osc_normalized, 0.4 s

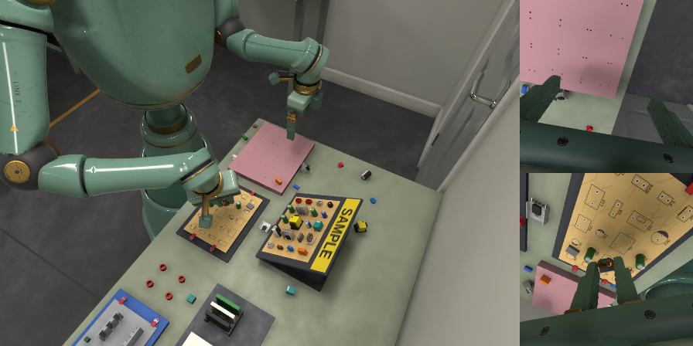R 339 -177 861, 2 35 -94, -74 -62 -24, 19. L 389 134 897, 0 0 -100, 0 100 0, 110. Base. Camera 650 -555 1585, -30 54 -79, 86 51 1

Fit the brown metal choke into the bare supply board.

[0.041, -0.044, 0.004, -0.215, -0.307, 0.176, 0.72, 0.000, 0.000, 0.000, 0.000, 0.000, 0.000, -1.00, 0.000, 0.000, 0.000]
